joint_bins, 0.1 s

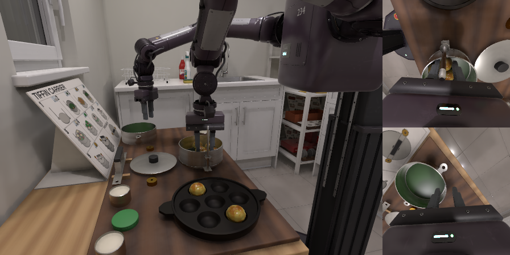R joints 100 25 -126 56 -68 25 -31, 625 -269 874, 0 0 -100, -43 -90 0, 30. L joints 102 17 -119 109 -63 3 90, 391 43 842, -1 0 -100, 100 -1 -1, 31. Torso joints 706. Base. Camera 428 645 1115, 1 -95 -31, -100 0 -2

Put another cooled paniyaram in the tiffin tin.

128 128 128 128 128 128 128 70 128 128 128 128 128 128 128 68 128 128 128 128
